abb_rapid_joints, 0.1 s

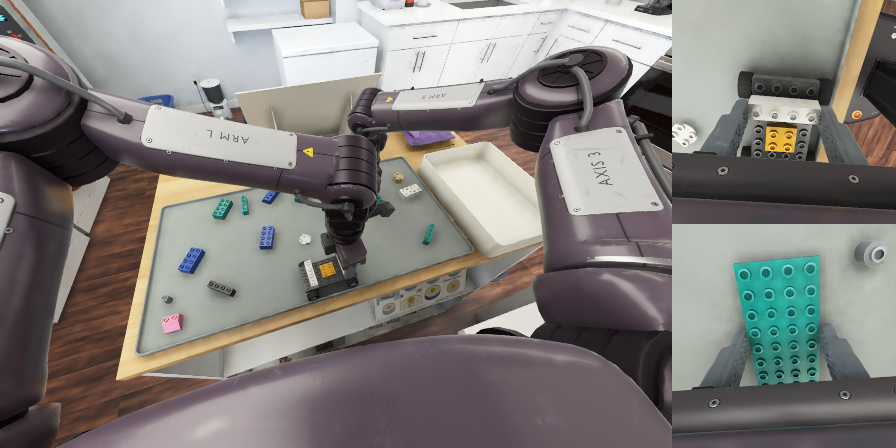R joints 106 26 -124 78 -66 19 45, 571 -193 21, 0 0 -100, 99 11 0, 63. L joints 111 -2 -106 103 -69 16 113, 355 -83 67, 0 0 -100, -99 -13 0, 62. Torso joints 688. Base. Head -12 54. Camera 127 -17 539, 57 -12 -81, -21 -98 0
T_ROB_R: MoveAbsJ [106.1,26.2,-124.4,77.7,-66.2,19.4,45.2], vmax, fine, tool0;
T_ROB_R: g_MoveTo 62.6;
T_ROB_L: MoveAbsJ [110.8,-2.2,-105.7,102.5,-69.4,16.5,112.6], vmax, fine, tool0;
T_ROB_L: g_MoveTo 62.3;
Set_torso [688.1];
Set_base [0.0,0.0,0.0];
Set_head [-12.1,54.0];

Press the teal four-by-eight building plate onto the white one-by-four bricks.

T_ROB_R: g_MoveTo 52.8;
T_ROB_L: MoveAbsJ [110.7,-2.3,-105.9,102.5,-69.3,16.3,112.5], vmax, fine, tool0;
T_ROB_L: g_MoveTo 52.4;
